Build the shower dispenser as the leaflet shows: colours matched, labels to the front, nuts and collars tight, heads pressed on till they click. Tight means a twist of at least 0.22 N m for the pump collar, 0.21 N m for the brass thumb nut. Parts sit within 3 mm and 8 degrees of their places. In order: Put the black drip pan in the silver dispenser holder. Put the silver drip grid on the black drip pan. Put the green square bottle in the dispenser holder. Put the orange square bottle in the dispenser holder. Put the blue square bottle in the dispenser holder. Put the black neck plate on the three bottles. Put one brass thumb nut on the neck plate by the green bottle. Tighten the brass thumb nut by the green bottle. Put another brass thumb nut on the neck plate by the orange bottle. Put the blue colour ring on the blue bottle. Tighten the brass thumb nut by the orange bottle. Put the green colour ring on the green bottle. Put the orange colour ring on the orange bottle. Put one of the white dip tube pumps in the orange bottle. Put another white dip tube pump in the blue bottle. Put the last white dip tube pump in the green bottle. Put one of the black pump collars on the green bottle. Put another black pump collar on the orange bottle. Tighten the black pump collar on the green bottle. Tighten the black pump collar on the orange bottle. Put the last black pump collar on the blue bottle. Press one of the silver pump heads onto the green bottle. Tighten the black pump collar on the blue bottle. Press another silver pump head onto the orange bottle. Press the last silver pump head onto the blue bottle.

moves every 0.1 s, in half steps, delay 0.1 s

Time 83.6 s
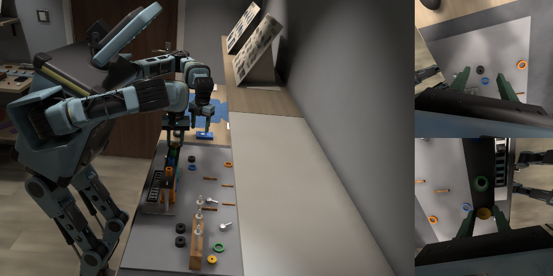C528 R482670557501600499401501488040e467588486 L509668596500600500589500454060e478609667

R500500500500418500500
R500500500500394500500
R500500500498388501500e506518494
R500500500498388501500
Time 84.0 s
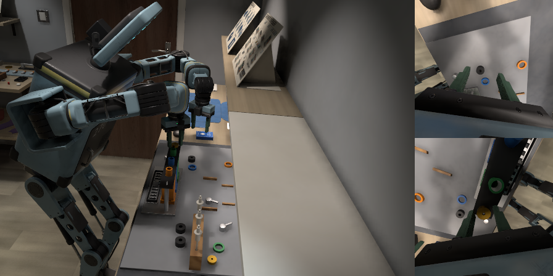C528 R482670557501600500427501432040e468592484 L509668596500600500589500454060e478609667

R501500502500388500500
R500500500500388500500
R499500498498388501500
R500500500498388501500
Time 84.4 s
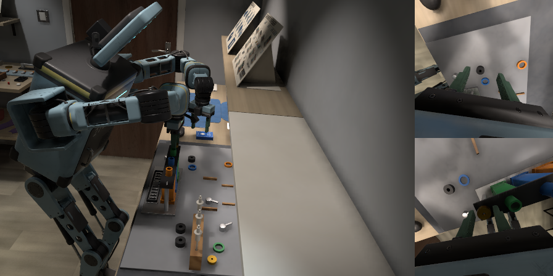C528 R482670557501600500504499400040e470597483 L509668596500600500589500454060e478609667

R500500500500388500500e502512496
R500500500500388500500
R500502500500388500500
R500502500500388500500
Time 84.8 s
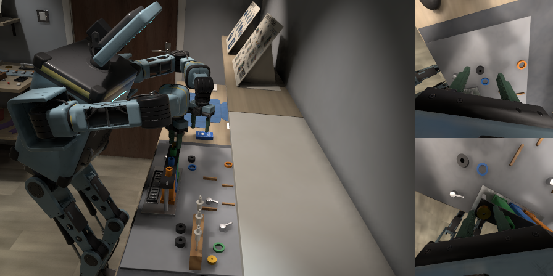C528 R482670557501600499578499437040e470600482 L509668596500600500589500454060e478609667

R500500500500388500500
R500500500498388501500
R500500500498388501500
R500500500500388500500e501504497
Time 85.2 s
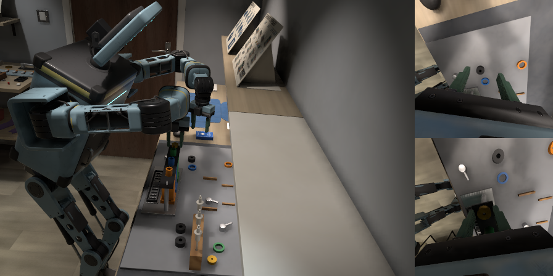C528 R482670557501600499598499518040e471604481 L509668596500600500589500454060e478609667

R500500500500388500500
R500500500498388501500
R500500500498388501500
R500500500500388500500
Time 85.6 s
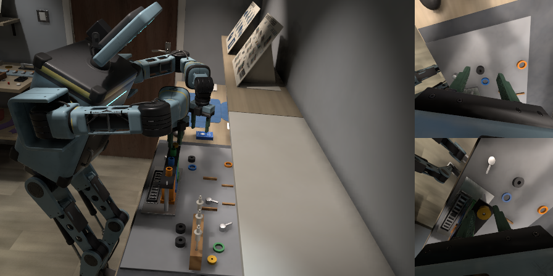C528 R482670557501600499551500586040e471606481 L509668596500600500589500454060e478609667

R502500499500390500460
R500500500500426500500
R500500500500472500500
hold
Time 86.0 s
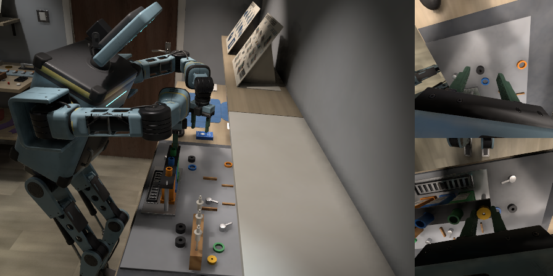C528 R482670557501600500489500599029e471607481 L509668596500600500589500454060e478609667

hold
hold
R500500500500548500500
R500500500500594500500e498484501
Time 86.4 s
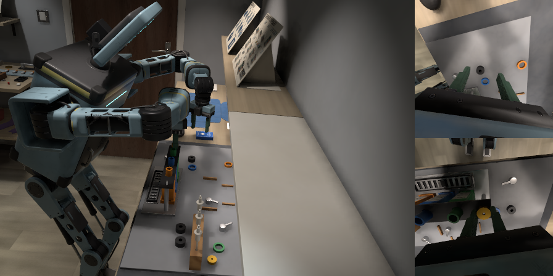C528 R482670557501600500503500600029e471607481 L509668596500600500589500454060e478609667

R500500500500610500500
R500500500500612500500
R500500500500614500500
R500500500502614499500
